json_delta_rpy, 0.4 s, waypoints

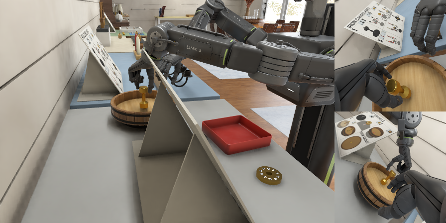R 549 -90 107, 27 21 -94, 74 58 34, 44, tips 13 11 105, 18 67 106, 4 67 105, -11 68 102, -23 70 92. L 656 -6 112, 0 0 -100, -58 81 0, 29, tips 13 -11 105, 13 -67 105, 5 -37 62, -8 -34 56, -18 -33 50. Base. Camera 758 753 366, -22 -89 -41, -97 23 1

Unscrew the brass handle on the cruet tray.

{"right": {"position": {"x": -0.1, "y": 0.0, "z": 0.1}, "thumb": {"thumb_x": -0.7, "thumb_y": 0.1, "thumb_z": -0.4}, "index": {"index_x": -0.1, "index_y": 0.4, "index_z": -0.5}, "middle": {"middle_x": 0.0, "middle_y": 0.6, "middle_z": -0.2}, "ring": {"ring_x": 0.0, "ring_y": -0.5, "ring_z": 0.0}, "little": {"little_x": 0.0, "little_y": -0.1, "little_z": 0.0}}, "left": {"position": {"x": -0.1, "y": -0.4, "z": 0.1}, "rotation": {"roll": 0.3, "pitch": -0.2, "yaw": -0.8}, "grip": 0.28, "thumb": {"thumb_x": 0.0, "thumb_y": -4.5, "thumb_z": 0.0}, "index": {"index_x": 0.0, "index_y": 4.5, "index_z": 0.0}, "middle": {"middle_x": 0.0, "middle_y": 0.1, "middle_z": -0.8}, "ring": {"ring_x": 0.0, "ring_y": 0.0, "ring_z": 0.1}, "little": {"little_x": 0.1, "little_y": -0.1, "little_z": 0.0}}, "base": {"forward": -0.1, "left": -0.1, "turn_left": 0.0}}
